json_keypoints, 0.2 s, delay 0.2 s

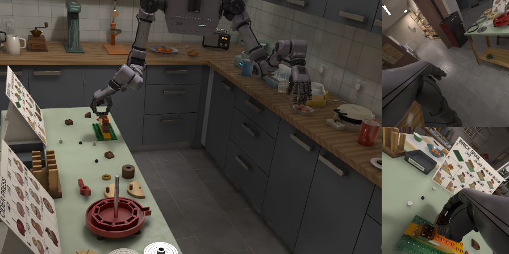R 386 -424 962, -1 0 -100, 18 -98 0, 25, tips 14 26 124, 22 66 125, 5 66 124, -12 43 55, -28 40 51. L 593 425 1179, 0 0 -100, -100 0 0, 96, tips 15 12 123, 26 -105 124, 5 -106 125, -16 -106 122, -40 -102 103. Base. Camera 2234 -229 1730, -91 12 -40, 9 99 10
{"right": {"points": [386.2, -423.0, 1081.8, 381.6, -401.3, 961.7, 389.5, -445.8, 961.8], "thumb": [14.2, 25.6, 123.9], "index": [22.1, 65.7, 125.0], "middle": [5.0, 65.8, 124.5], "ring": [-11.8, 42.9, 55.5], "little": [-27.7, 39.9, 50.9]}, "left": {"points": [592.6, 424.6, 1298.7, 534.6, 424.7, 1178.7, 650.6, 424.7, 1178.7], "thumb": [15.0, 12.0, 123.1], "index": [25.9, -105.4, 124.4], "middle": [5.0, -106.2, 125.3], "ring": [-16.1, -106.3, 121.7], "little": [-39.7, -102.0, 103.2]}, "base": [0.0, 0.0, 0.000]}

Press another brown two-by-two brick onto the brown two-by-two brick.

{"right": {"points": [397.8, -402.6, 1072.8, 393.7, -388.2, 952.8, 401.5, -417.8, 952.9], "thumb": [19.8, 64.3, 107.1], "index": [20.2, 45.3, 117.2], "middle": [5.0, 48.3, 116.9], "ring": [-11.6, 42.1, 56.0], "little": [-27.5, 40.0, 50.8]}, "left": {"points": [592.7, 424.6, 1298.7, 534.7, 424.6, 1178.7, 650.7, 424.6, 1178.7]}}
